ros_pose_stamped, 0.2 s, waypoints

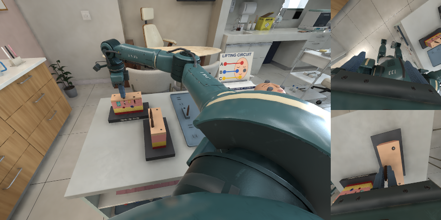R 578 -364 1027, 0 0 -100, 75 -66 0, 9. L 257 131 1387, 0 0 -100, 0 -100 0, 110. Base. Head -52 40. Camera 82 -67 1378, 47 -60 -64, -79 -62 0
right_pose: {position: {x: 0.5783, y: -0.3639, z: 1.0273}, orientation: {x: -0.910, y: -0.414, z: 0.000, w: 0.001}}
right_gripper: {position: 0.0094}
left_pose: {position: {x: 0.2570, y: 0.1308, z: 1.3874}, orientation: {x: 1.000, y: 0.001, z: 0.000, w: 0.001}}
left_gripper: {position: 0.1100}
base: {forward: 0.0000, left: 0.0000, turn_left: 0.000}
head: {pan: -0.906, tilt: 0.697}

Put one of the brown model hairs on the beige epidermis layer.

right_pose: {position: {x: 0.5783, y: -0.3639, z: 1.0233}, orientation: {x: -0.910, y: -0.414, z: 0.000, w: 0.001}}
right_gripper: {position: 0.0000}
base: {forward: 0.0000, left: 0.0001, turn_left: 0.000}
